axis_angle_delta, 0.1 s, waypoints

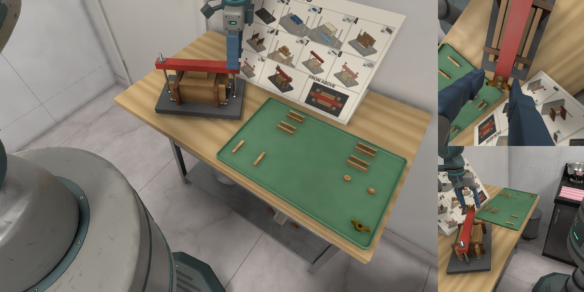R 655 -32 963, 0 0 -100, 96 28 0, 50. Camera 47 -293 1412, 53 29 -80, 43 -90 -5

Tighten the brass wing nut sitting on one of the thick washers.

position: 0.0 0.7 0.1; rotation: 0.00 0.01 1.00 19.4
